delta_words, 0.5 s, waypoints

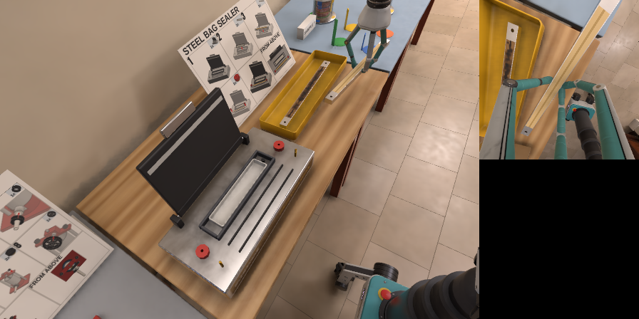R 323 591 777, 0 100 0, 74 0 -67, 14, tips 0 -21 198, 3 9 195, -4 9 195. Base. Camera 1532, -10 79 60, 99 13 0

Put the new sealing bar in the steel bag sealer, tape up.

R left 54 up 60 near 72 tipaway 8 ccw 2 tipleft 12 open 36t500545480i465473475m535473476 B500501500
